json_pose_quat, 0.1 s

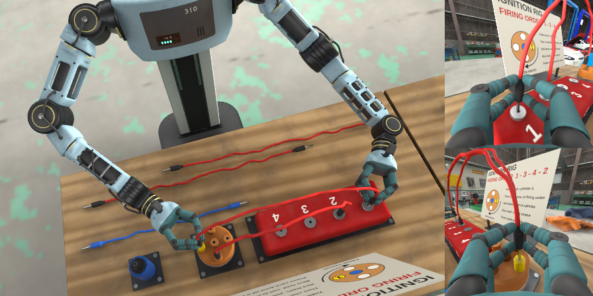R 669 -108 960, 79 61 0, 61 -79 0, 4, tips 18 -11 129, 19 9 129, -19 13 130, -19 -13 130. L 684 376 927, 82 -58 0, -58 -82 2, 4, tips 18 12 129, 19 -8 128, -19 -13 130, -19 13 130. Base. Camera 907 -48 1878, -45 7 -89, 27 96 -6
{"right": {"position": [0.669, -0.108, 0.960], "rotation": [0.229, -0.669, -0.229, -0.670], "gripper": 0.004, "thumb": [0.018, -0.011, 0.129], "index": [0.019, 0.009, 0.129], "middle": [-0.019, 0.013, 0.130], "ring": [-0.019, -0.013, 0.130]}, "left": {"position": [0.684, 0.376, 0.927], "rotation": [0.222, 0.676, -0.207, 0.672], "gripper": 0.004, "thumb": [0.018, 0.012, 0.129], "index": [0.019, -0.008, 0.128], "middle": [-0.019, -0.013, 0.130], "ring": [-0.019, 0.013, 0.130]}, "base": [0.000, 0.000, 0.000]}

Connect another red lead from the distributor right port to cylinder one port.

{"right": {"position": [0.670, -0.109, 0.954], "gripper": 0.000, "thumb": [0.018, -0.005, 0.127], "index": [0.019, -0.001, 0.124], "middle": [-0.019, -0.002, 0.124], "ring": [-0.019, 0.003, 0.123]}, "left": {"position": [0.684, 0.377, 0.921], "rotation": [0.222, 0.676, -0.206, 0.671], "gripper": 0.000, "thumb": [0.019, 0.006, 0.126], "index": [0.019, 0.002, 0.124], "middle": [-0.019, 0.001, 0.123], "ring": [-0.019, -0.002, 0.123]}}
